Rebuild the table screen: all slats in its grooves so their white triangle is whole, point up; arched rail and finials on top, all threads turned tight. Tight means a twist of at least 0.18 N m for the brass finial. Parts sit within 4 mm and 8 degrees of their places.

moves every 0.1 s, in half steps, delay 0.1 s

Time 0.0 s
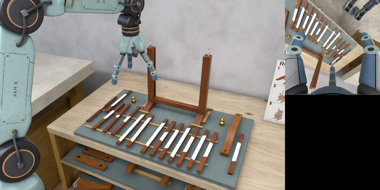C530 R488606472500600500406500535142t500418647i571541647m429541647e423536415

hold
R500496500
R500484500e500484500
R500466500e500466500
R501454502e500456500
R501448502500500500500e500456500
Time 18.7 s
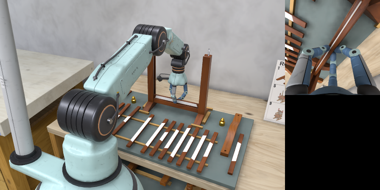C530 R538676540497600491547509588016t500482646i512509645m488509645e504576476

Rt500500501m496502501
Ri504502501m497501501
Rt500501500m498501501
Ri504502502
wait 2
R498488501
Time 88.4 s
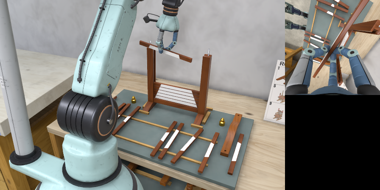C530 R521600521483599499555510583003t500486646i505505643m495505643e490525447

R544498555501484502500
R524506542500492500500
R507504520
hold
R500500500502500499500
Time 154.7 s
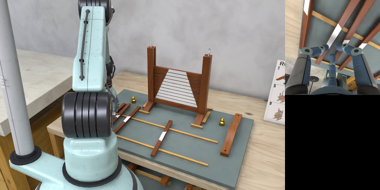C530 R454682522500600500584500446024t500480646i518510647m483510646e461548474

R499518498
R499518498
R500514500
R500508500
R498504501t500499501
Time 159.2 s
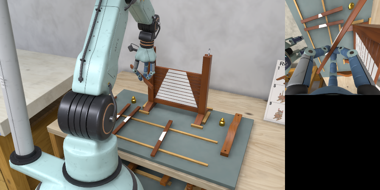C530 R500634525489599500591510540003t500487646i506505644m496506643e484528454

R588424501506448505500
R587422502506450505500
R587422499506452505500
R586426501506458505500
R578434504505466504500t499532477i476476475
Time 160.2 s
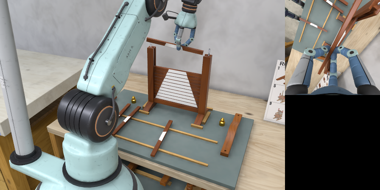C530 R538601527482598499546509589003t500487646i506505644m496506643e502538455

Rt498532476
Rt498532476m527480472
Rt498532476
Rt498532476
Rt498533476i477476476
Rt498533476
Rt498533476
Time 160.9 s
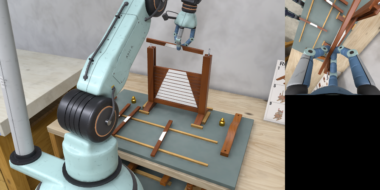C530 R538601527482598499546509588003t500486646i507505644m496506643e502538455

R501500502t498533476i477475476
R503502508498506501500t498533476
R507504512497512502500t498533476
R509504516497512502500t498533476
R510502513498510501500t498533476m525480473
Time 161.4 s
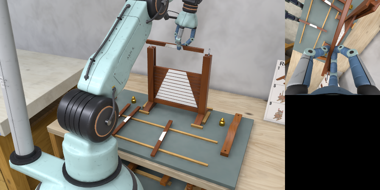C530 R539601529480598499551511585004t500486646i508504645m499507642e504542458

R505502506498506501500t498533476
Rt498533476i472478474m520481477
Rt498533476i471479474m518482479
Rt498533476m518481479
Rt498533476
Rt498533476i471480474
Rt498533476
Rt498533476
Rt499533476i470480474m518480478
Rt499533476i470481474
R498498497t499533475
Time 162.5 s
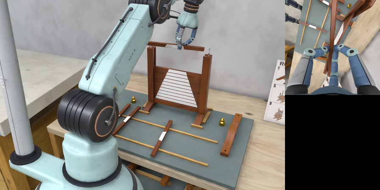C530 R540602530480598499553512584005t500486646i511502645m503506640e505544459

R490494483499502498500t499533475
R480492460t499533476
R470502427499504496500
R468520401498508494500
R481552399497510492500t499533476i470482475m517479478
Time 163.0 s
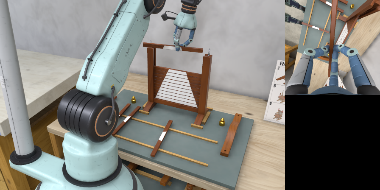C530 R535602518483598499556511582005t500486646i511502645m503506640e496527446

R501584409494510492500
R517602420493510490500
R523606428493512490500
R527608430494512489500
R527610430495512486500t499533476i469483475m517478478
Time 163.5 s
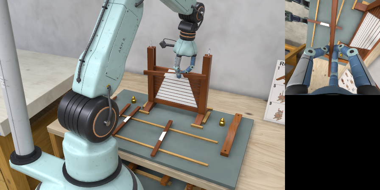C530 R537624497490599496564510576005t500486646i511502645m503506640e495522439

R527608432495512486500
R527608432494514489500
R528608434496512488500
R528608434496512488500
R528608434497512490500
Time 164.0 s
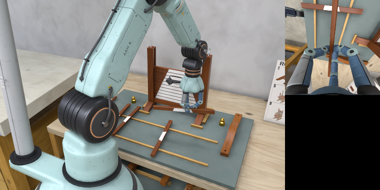C530 R545654478500600492574505567005t500486646i511502645m503506640e504528441

R528608434497510490500i469484474m517477477
R522600443498508491500
R516588455500506493500
R512562473
R506538488502500499500i468484474m519481477
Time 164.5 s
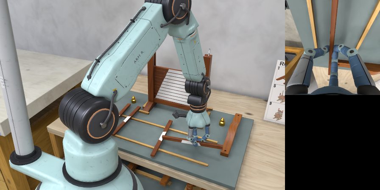C530 R552683462507599490580500560005t500486646i511502645m503506640e518542446

R504522495
R502514496
R502510499500500500500
R500510500i467485474
R500506500500500500500
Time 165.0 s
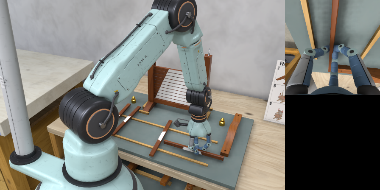C530 R553689460507599491580500560005t500487646i510503645m503507640e522547447

hold
hold
hold
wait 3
Rt500518490i481492489m511489490
Rt500501500i499500500m501500500
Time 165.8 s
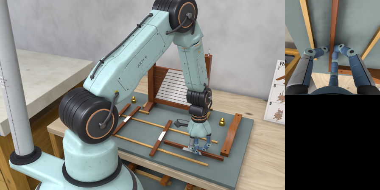C530 R553689460506599491580500560005t500487646i510503645m503507640e522547446

Rt500498500i502501500m498501500
Rt500496500i503502500m497501500
Rt500493499i507505500m489503502
Rt500491500i507506501m487504504
Rt500491501i508508502m485502505
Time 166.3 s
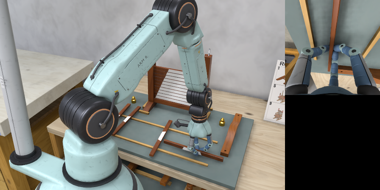C530 R553690460507599491580500560013t500482645i513505644m496510642e522547447

Rt500493502i508508503m489500504
Rt500494501i508508503m493499502
Rt500499500i501502501m499497500
Rt500509497i491496497m510493495
Rt500520492i479489488m522487486
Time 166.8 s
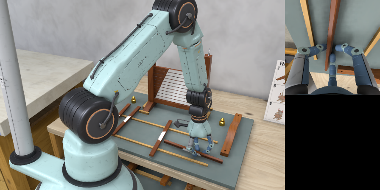C530 R553690460507599491580500560021t500477645i515508644m486509645e522547447

Rt500527486i470483477m530482476
Rt500517491i482490487m518487486
Rt500512495i489492493m511491493
R500500500t500506498i496496498m504495498
Rt500500501i502500502m497499502
